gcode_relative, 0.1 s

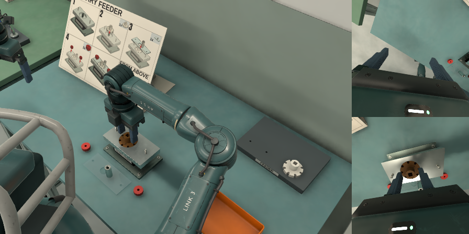R 444 5 91, 0 0 -100, -37 -93 0, 43. L 473 396 179, 0 0 -100, 0 -100 0, 110. Base. Camera -117 -350 874, 63 23 -74, 35 -94 0

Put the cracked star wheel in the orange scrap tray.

T1 G91 G1 X-0.6 Y0.7 Z-4.1 A0.0 B0.0 C0.0 S40.1
